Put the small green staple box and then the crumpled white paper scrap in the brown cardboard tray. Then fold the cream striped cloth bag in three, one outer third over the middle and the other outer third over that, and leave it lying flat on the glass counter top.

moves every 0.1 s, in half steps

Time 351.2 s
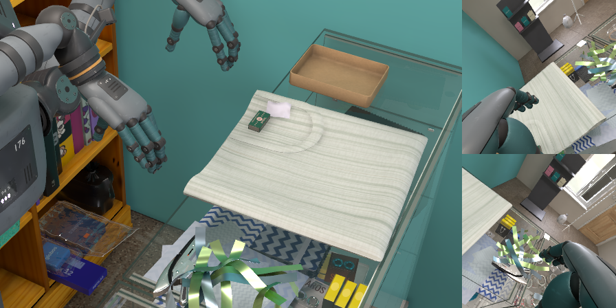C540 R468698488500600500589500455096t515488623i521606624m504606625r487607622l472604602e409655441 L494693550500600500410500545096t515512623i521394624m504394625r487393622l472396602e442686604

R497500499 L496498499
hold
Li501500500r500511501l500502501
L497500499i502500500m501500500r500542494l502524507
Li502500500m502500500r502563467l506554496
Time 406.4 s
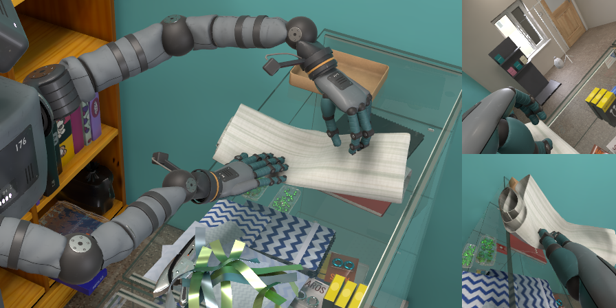C540 R518770538531591527570459558030t556603575i527643597m504654602r482644597l460621587e448730456 L564725529519596479435528570029t515475625i524432626m506431625r490460566l479461559e481701580

Rm499498501 Lt544470488i503456494m500469504r499496528l500500512
Rl500503496 Lt547451472i503436478m499440494r495459552l494486536
Rt501500500i501496505 Lt526441459i502445471m498432477r490407533l484445540
Rt500500499m500498502 Lt498448459i500471479m498450473r493404500l480422514
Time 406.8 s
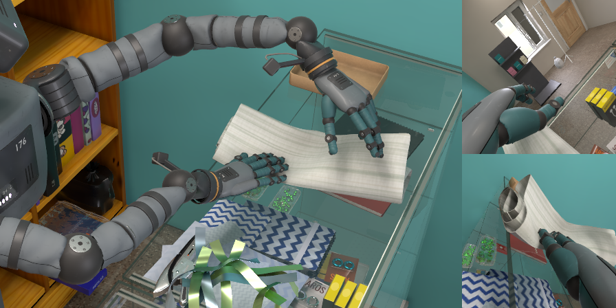C540 R518770538531591527570459558030t556604574i527644596m504653601r482645597l460622586e448730456 L564725529519596479435528570044t571428599i527367608m506371621r484417620l473444598e481701580

Rl500501498 Lt486468476m499476481r498439478l486435489
Li500497496r501482488l496472486
Rt500500501i500495505 Lt493496499r501494495l501492493
Rt498500501 L496508501502496499500l501496495
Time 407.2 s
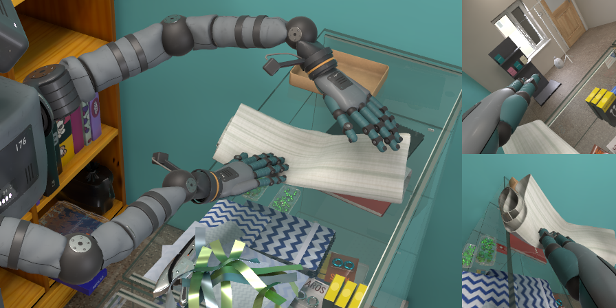C540 R518770538531591527570459558030t556604574i527644597m504653602r482645597l461621587e448730456 L564725529519596479435528570030t557397574i527357597m505347602r482357600l460381589e481701580

Ri500495505 L497528505502486499500e490504514
Rt497500501r500499501 L497548509500476500500r500498497e488506521
Rt496501501 L498562513500468500500
Rt496501501 L501568515500464500500t501501500
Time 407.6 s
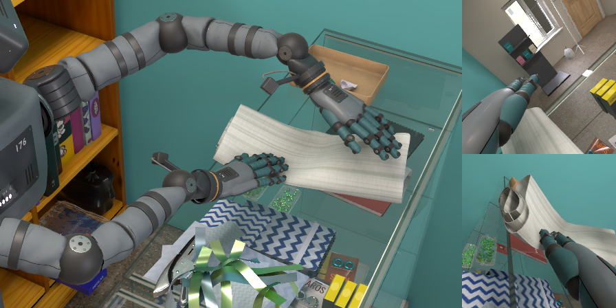C540 R518770538531591527570459558029t553604574i526643597m504653602r482645598l461621587e448730456 L565735532522596484423527558029t555396574i527357597m505347602r483355598l460377585e478703585

L500572513500462500500r500499498
Rt499500500m501499503 L499570511500468500500t500500499r500499498
L499564511499480498500t500499500r500499498
Ri501496504 L499560511499490498500
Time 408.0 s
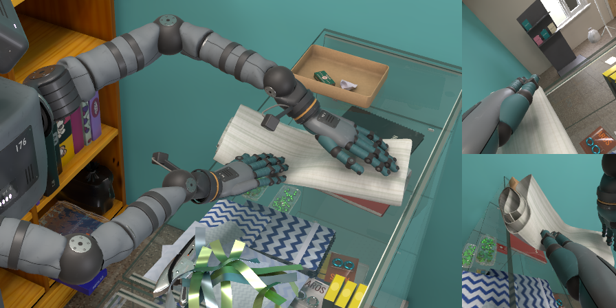C540 R518770538531591526570459558029t551605574i526643597m504654602r482645598l461621587e448730456 L566751535525596489412528540030t556396574i527357597m505347602r483357601l460377585e476706587

Rt498501500 L499558509500496500500
Rm500499501 L497554505
L499544503
Rt500499500 L496538501e511504488
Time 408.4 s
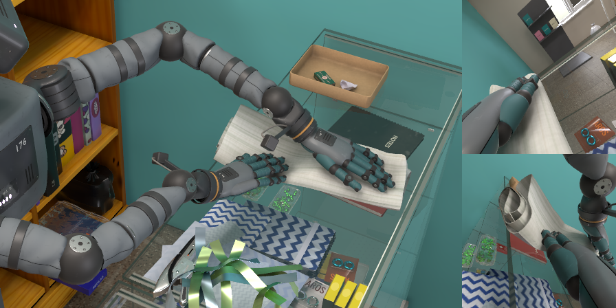C540 R518770538531591526570459558028t550606574i527643597m505654602r482645598l461621587e448730456 L567763537526596489412528538030t556396574i527357597m505347602r483358601l460377585e477709586

Rt501499500i501497504m500498502 L496536499
Rt500500501 L496528499
Rt501500501 L496516499r499497496
Rr499500500 L496498499r499497496
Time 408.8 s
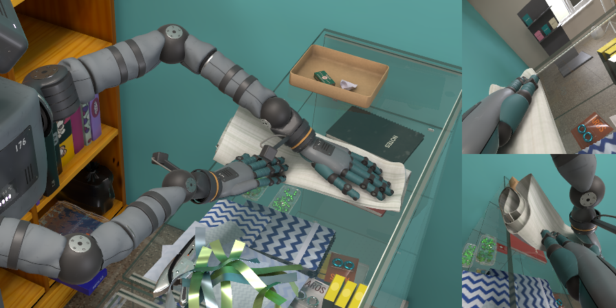C540 R518770538531591526570459558029t551605574i527643597m504654602r483645598l461621587e448730456 L567768537527596489412529538030t556396574i527356596m505346601r483356599l460377585e478710585

Rm500498502 L496476499i499500501r499497495
R493496498 L496450499m500501501r499497494
R490474495m500497502 L496428499r499497495
R488448489i500497503 L500424513r500499498
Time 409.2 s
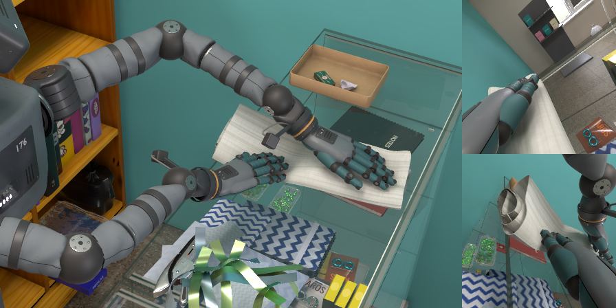C540 R518768538530592526571460559027t552605575i527642599m504652603r482645597l461622587e449728455 L567759537526596489412528538030t556396574i526356597m505347602r482356598l460377585e477707587

R479426482t503499500m500500499r501500500 L511438541
R465426465t504499500i499502498m500501499 L523466562
R448442444i499503496m500501500l499503497 L523500564
R435458425 L517528551r500498497
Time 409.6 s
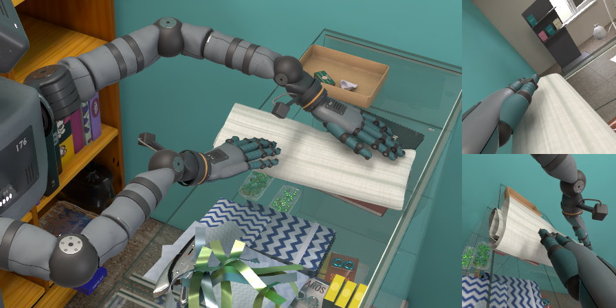C540 R511753530530592525571460559028t555604575i527642599m504652603r483645597l461622586e448720444 L572751549525596489412528538030t556396574i526356597m505347602r483357601l460377585e476708588

R430466416t501500500m500501499 L506548525
R428468416i500501499l500499500 L500556506
R429468418t499500500m500501499l500499501 L496550499
R429468420t498501500 L495542497e509512489
